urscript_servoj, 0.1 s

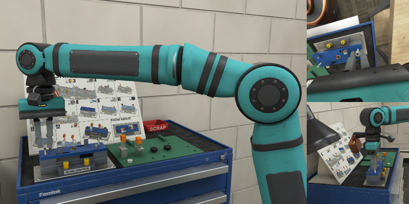R joints -39 8 80 0 92 50, 591 430 87, 0 0 -100, 19 98 0, 15. Camera -133 594 323, 79 -58 -18, -59 -81 1
servoj([-0.6809, 0.1480, 1.3941, 0.0012, 1.5980, 0.8707])
rq_move(221)

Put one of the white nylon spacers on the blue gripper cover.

servoj([-0.6819, 0.1465, 1.4153, 0.0011, 1.5785, 0.8718])
rq_move(255)
